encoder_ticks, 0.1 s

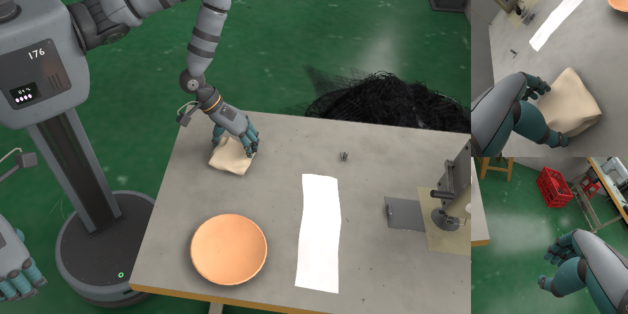R joints 76 61 -76 134 -129 84 -108, 410 -161 143, 0 0 -100, 100 0 0, 28, tips 15 25 124, 21 68 125, 4 68 125, -12 68 122, -28 71 109. L joints -40 123 -21 137 7 -56 143, 298 359 16, -2 4 -100, -83 -56 0, 85, tips 15 2 125, 21 -97 126, 4 -98 125, -13 -95 121, -28 -95 107. Torso joints 664. Camera 828 -33 782, -51 38 -77, 60 80 1
2912,2740,1187,3571,583,3006,817,28,15,25,124,21,68,125,4,68,125,-12,68,122,-28,71,109,1592,3448,1814,3608,2132,1414,3680,85,15,2,125,21,-97,126,4,-98,125,-13,-95,121,-28,-95,107,664

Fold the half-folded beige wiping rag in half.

2912,2740,1187,3571,583,3006,817,28,15,25,124,21,69,125,5,69,125,-12,68,122,-28,71,109,1600,3453,1810,3612,2137,1417,3680,96,15,9,124,21,-104,125,4,-102,125,-13,-102,121,-28,-101,104,664
